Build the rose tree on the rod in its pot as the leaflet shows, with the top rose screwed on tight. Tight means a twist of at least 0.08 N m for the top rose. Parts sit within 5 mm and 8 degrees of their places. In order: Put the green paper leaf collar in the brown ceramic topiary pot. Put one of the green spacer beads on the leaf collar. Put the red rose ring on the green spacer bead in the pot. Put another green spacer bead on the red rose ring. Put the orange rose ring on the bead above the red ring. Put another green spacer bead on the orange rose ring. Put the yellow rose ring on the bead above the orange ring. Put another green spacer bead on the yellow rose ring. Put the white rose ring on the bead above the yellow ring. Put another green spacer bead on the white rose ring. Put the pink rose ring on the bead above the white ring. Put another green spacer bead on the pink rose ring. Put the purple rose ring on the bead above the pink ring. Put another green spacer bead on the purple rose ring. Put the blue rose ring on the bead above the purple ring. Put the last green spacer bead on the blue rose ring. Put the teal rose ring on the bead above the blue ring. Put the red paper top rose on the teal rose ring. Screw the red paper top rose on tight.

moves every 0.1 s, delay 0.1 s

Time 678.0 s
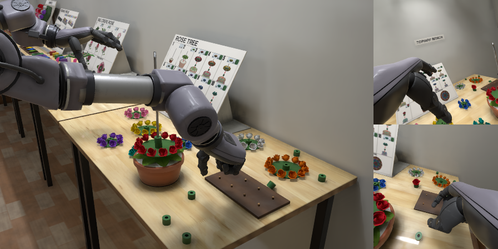C522 R518594420481593532590503544016t515525624i522568626m505544574r489540566l473538560e434521368 L443548495565575485426556463096t515512623i526395624m505394625r484394622l460398603e334524440

hold
B503499500
B512498500
B525498500
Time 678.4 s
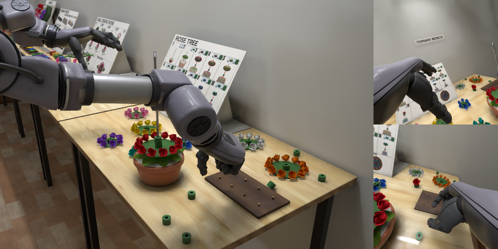C522 R519594421481593532590504544016t515525624i522568626m505544574r489540566l473538560e436521368 L444549496565575485426556463096t515512623i526395624m505394625r484394622l460398603e336524441

B539497500
B549496500
B556495500
B559495500
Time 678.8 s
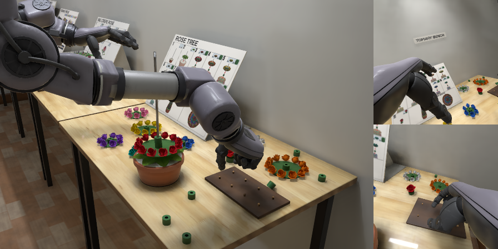C522 R535593430481593532590503544016t515525624i522568626m505544574r489540566l473538560e453521378 L459548505565575485426557463096t515512623i526395624m505394625r484394622l460398603e353524451

B562495500
B559495500
B553495500
B543496500
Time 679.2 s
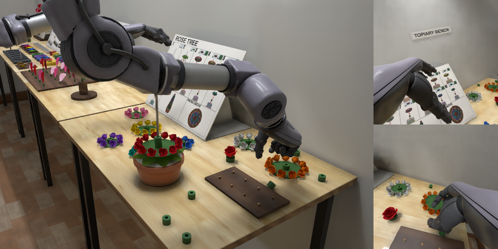C522 R558593443481593532590503544016t515525624i522568626m505544574r489540566l473538560e476521391 L483548518565575485426557463096t515512623i526395624m505394625r484394622l460398603e376525464

B532497500
B522498500
hold
hold
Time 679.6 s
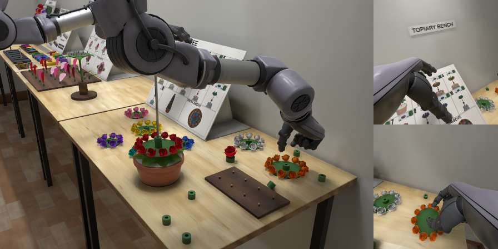C522 R570593450481593532590503544016t515525624i522568626m505544574r489540566l473538560e485521396 L495548524565575485426556463096t515512623i526395624m505394625r484394622l460398603e385525469

hold
hold
hold
hold
